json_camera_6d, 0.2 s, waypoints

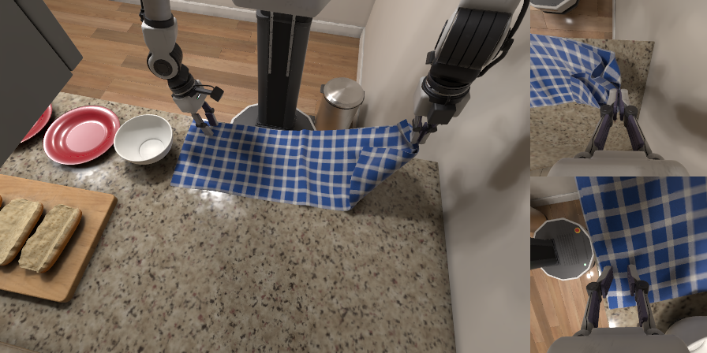R -160 -148 760, 30 54 78, -33 83 -45, 29. L 325 -87 550, 18 48 86, 96 10 -26, 2. Camera 632, 1 -45 -89
{"right": {"position": [-0.160, -0.148, 0.760], "rotation": [0.895, 0.122, -0.429, -0.328, 0.832, -0.447], "gripper": 0.029}, "left": {"position": [0.325, -0.087, 0.550], "rotation": [0.215, -0.869, 0.445, 0.960, 0.104, -0.260], "gripper": 0.002}}

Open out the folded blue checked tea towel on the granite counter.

{"right": {"position": [-0.159, -0.148, 0.762], "rotation": [0.894, 0.124, -0.431, -0.329, 0.834, -0.443], "gripper": 0.028}, "left": {"position": [0.350, -0.063, 0.590], "rotation": [0.214, -0.869, 0.446, 0.952, 0.083, -0.296], "gripper": 0.000}}
